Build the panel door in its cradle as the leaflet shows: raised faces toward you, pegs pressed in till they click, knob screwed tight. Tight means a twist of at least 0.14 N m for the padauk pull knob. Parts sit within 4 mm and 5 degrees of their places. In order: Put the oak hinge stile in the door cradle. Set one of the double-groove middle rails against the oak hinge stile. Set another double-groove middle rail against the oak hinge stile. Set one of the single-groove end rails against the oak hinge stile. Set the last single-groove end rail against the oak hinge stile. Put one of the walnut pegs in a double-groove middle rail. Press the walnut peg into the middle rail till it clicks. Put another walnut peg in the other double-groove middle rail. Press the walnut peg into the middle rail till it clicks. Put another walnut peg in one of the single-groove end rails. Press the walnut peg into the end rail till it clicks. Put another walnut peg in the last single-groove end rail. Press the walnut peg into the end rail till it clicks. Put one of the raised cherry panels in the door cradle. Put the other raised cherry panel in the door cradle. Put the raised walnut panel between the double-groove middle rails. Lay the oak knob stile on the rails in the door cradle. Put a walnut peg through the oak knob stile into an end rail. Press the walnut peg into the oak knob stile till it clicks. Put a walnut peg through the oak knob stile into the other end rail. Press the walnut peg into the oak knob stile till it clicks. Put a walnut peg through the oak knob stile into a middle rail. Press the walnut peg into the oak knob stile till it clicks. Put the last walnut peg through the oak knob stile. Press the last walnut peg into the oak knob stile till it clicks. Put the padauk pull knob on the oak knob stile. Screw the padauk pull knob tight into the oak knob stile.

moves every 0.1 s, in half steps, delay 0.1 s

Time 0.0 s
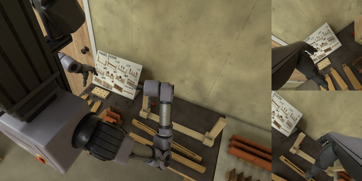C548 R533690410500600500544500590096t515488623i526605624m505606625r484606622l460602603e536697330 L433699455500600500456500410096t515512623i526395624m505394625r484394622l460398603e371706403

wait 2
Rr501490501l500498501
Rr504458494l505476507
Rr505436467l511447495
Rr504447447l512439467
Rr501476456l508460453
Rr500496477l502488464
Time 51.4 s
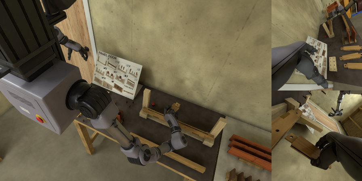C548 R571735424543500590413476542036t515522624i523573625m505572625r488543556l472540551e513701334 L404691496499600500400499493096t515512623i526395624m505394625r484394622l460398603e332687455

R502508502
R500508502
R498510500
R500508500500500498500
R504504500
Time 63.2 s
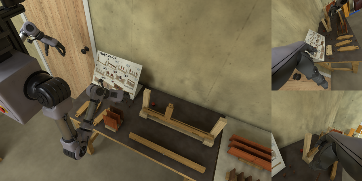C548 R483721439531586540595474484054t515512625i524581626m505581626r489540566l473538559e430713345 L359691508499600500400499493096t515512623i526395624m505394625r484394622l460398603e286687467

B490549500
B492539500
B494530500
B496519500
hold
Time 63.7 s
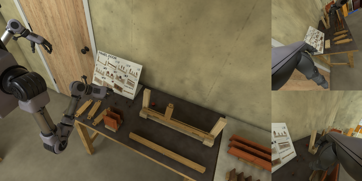C548 R459721445531586540595474484054t515512625i524581626m505581626r489540566l473538559e405713351 L334691514499600500400499493096t515512623i526395624m505394625r484394622l460398603e262687473

hold
hold
hold
hold
hold
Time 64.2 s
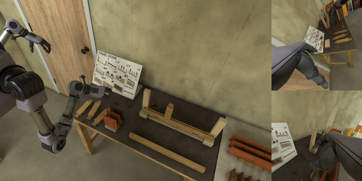C548 R457721445531586540595474484054t515512625i524581626m505581626r489540566l473538559e404713352 L333691515499600500400499493096t515512623i526395624m505394625r484394622l460398603e260687473

R498506500500504504500
R494514500502508508500
R488526497503516514500
R480538497503524522500
R472548498502530528500
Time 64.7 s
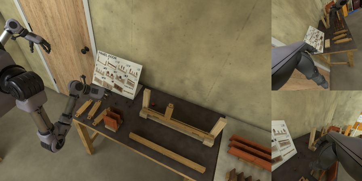C548 R456724445528588539595480477054t515512625i524581626m505581626r489540566l473538559e401714354 L333691515499600500400499493096t515512623i526395624m505394625r484394622l460398603e260687473

R464556498500534532500
R456554499500536534500
R450552501498538532500
R448550503496534530500
R452550503494528528500
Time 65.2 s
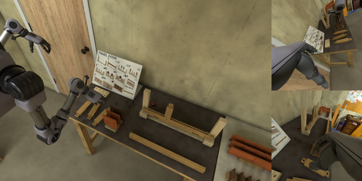C548 R445739444513593533585506448054t515512625i524581626m505581626r489540566l473538559e391715366 L333691515499600500400499493096t515512623i526395624m505394625r484394622l460398603e260687473

R470554502487518521500
R492560502481508515500
R516568499476496507500
R534574494472486502500
R539568490474484500500
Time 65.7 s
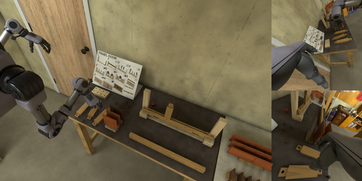C548 R439755444501598519575511435054t515512625i524581626m505581626r489540566l473538559e392715374 L333691515499600500400499493096t515512623i526395624m505394625r484394622l460398603e260687473

R537556488478486499500
R525538489484490499500
R516522493490496499500
R508510496
hold
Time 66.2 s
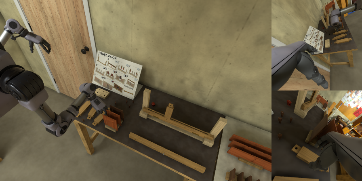C548 R447769441500600500582500442054t515512625i524581626m505581626r489540566l473538559e400715376 L333691515499600500400499493096t515512623i526395624m505394625r484394622l460398603e260687473

hold
R498508500500498500500
R498518500
R498528500
R500536500t500501500i500498500m500498500
